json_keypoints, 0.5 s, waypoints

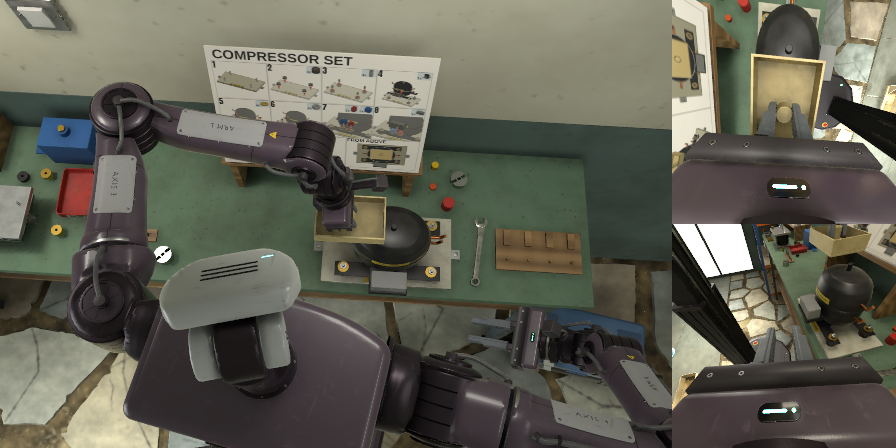R 248 -323 190, 0 92 -40, 100 0 0, 24. L 397 -31 231, 5 -25 -97, -98 -20 0, 21. Base. Camera 12 -103 1339, 31 8 -95, 26 -97 0
{"right": {"points": [247.9, -433.3, 238.5, 225.6, -323.4, 190.5, 269.6, -323.3, 190.4]}, "left": {"points": [390.2, -1.4, 347.1, 376.9, -35.5, 231.1, 416.6, -27.3, 231.2]}, "base": [0.0, 0.0, 0.000]}

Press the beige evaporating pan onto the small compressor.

{"left": {"points": [397.5, -41.4, 346.2, 394.3, -73.5, 230.1, 413.8, -69.4, 230.2]}}
